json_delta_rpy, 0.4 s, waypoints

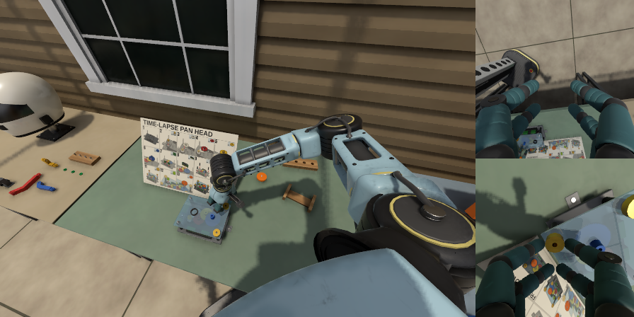R 416 -142 89, 11 3 -99, -31 95 -1, 25, tips 19 -20 131, 19 20 131, -19 9 127, -19 -8 127. L 236 473 371, 0 0 -100, 82 57 0, 40, tips 19 28 131, 19 -28 131, -19 -28 131, -19 27 131. Base. Head -30 48. Camera 121 -38 676, 58 -34 -74, -50 -87 0

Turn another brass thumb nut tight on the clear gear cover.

{"right": {"position": {"x": -13.8, "y": 11.6, "z": 0.1}, "rotation": {"roll": 0.7, "pitch": 0.2, "yaw": 61.2}, "grip": 0.26, "thumb": {"thumb_x": 0.0, "thumb_y": -1.8, "thumb_z": 0.0}, "index": {"index_x": 0.0, "index_y": 1.6, "index_z": -0.5}, "middle": {"middle_x": 0.0, "middle_y": 9.4, "middle_z": 2.5}, "ring": {"ring_x": 0.0, "ring_y": -10.9, "ring_z": 2.5}}, "left": {"position": {"x": -0.9, "y": -0.4, "z": 0.4}, "rotation": {"roll": 0.1, "pitch": -0.1, "yaw": 0.0}, "thumb": {"thumb_x": 0.0, "thumb_y": -0.3, "thumb_z": 0.0}, "index": {"index_x": 0.0, "index_y": -0.4, "index_z": 0.1}, "middle": {"middle_x": 0.0, "middle_y": -0.4, "middle_z": 0.1}, "ring": {"ring_x": 0.0, "ring_y": 1.1, "ring_z": 0.1}}, "base": {"forward": -0.4, "left": -0.4, "turn_left": 0.0}}
